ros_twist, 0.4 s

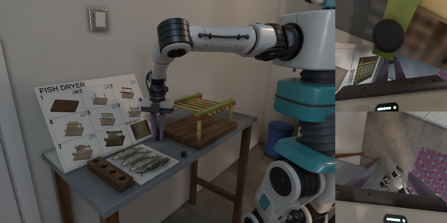R 340 -272 263, 0 0 -100, -77 -64 0, 128. L 291 540 15, 0 0 -100, -47 -88 0, 19. Base. Camera -554 732 412, 92 -25 -31, -27 -96 0

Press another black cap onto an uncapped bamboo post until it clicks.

right_twist: {linear: {x: 0.000, y: 0.000, z: 0.000}, angular: {x: 0.00, y: 0.00, z: 0.00}}
right_gripper: {position: 0.128}
left_twist: {linear: {x: -0.001, y: 0.005, z: 0.180}, angular: {x: 0.00, y: 0.00, z: 0.00}}
left_gripper: {position: 0.000}
cmd_vel: {linear: {x: 0.000, y: 0.000}, angular: {z: 0.000}}
